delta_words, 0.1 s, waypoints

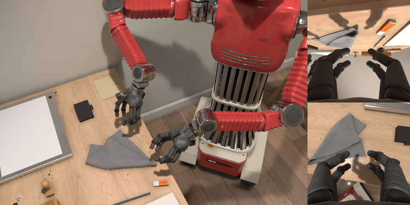R -176 1065 818, -41 86 -29, -56 0 83, 42, tips 18 -29 146, 18 29 147, -18 29 146, -18 -30 146. L -32 1071 640, -79 57 -23, 28 0 -96, 43, tips 18 29 147, 18 -29 147, -18 -29 147, -18 29 147. Camera 1793, -3 76 65, 100 4 0

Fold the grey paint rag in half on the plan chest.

R left 42 down 15 near 37 tipaway 4 ccw 7 tipright 4 open 1t500501500i500500499m500500500r500500500 L right 0 tipnear 1 open 1t500500500i500500500m500499500r500500500
